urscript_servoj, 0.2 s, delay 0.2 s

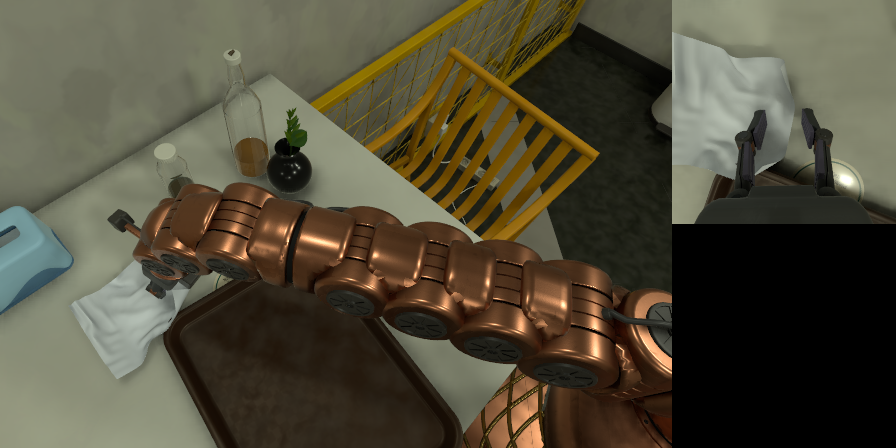R joints -43 27 7 3 -7 22 14, 751 420 17, 34 11 -93, 28 -96 -1, 46. Torso joints 506. Camera 349 450 718, 35 -38 -86, -70 -71 4
servoj([-0.7547, 0.4686, 0.1239, 0.0547, -0.1202, 0.3846, 0.2524])
rq_move(132)
set_torso([0.506])

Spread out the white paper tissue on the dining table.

servoj([-0.7536, 0.4727, 0.1224, 0.0507, -0.1243, 0.3876, 0.2536])
rq_move(163)
